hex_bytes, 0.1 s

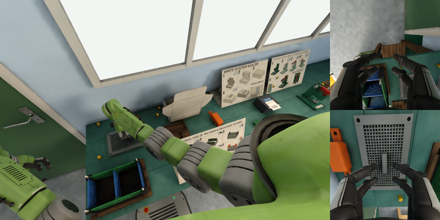R -252 763 388, 0 100 0, 34 0 -94, 34, tips 19 -25 146, 18 25 147, -18 25 146, -18 -25 146. L -552 648 121, 0 100 0, -16 0 99, 34, tips 19 25 147, 18 -25 147, -18 -25 147, -18 25 147. Base. Head -20 53. Camera 1658, 0 80 60, 100 0 0

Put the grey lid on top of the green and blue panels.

8067FA8637FD80280ABB4800800800800800800800800800800800800800800800800800800BA1800800800800800800800800800800800800800800800800800
